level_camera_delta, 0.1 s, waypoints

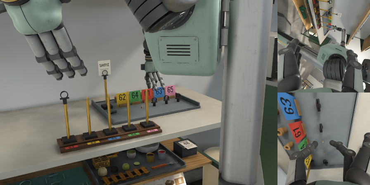R 57 400 1556, 0 100 -1, 42 -1 -91, 32, tips 0 -25 145, 23 102 129, 0 24 146, -23 102 129. L -132 32 532, 18 47 86, -9 -87 49, 126, tips 0 76 145, 23 -74 147, 0 -74 147, -23 -74 147. Base. Camera 527, -1 27 96, 100 3 0

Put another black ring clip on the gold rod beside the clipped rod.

R516527518496504498499t500500500i500500500m500500500r500499500 L500500500499500500500i500500500m500500500r500500500 B500501500
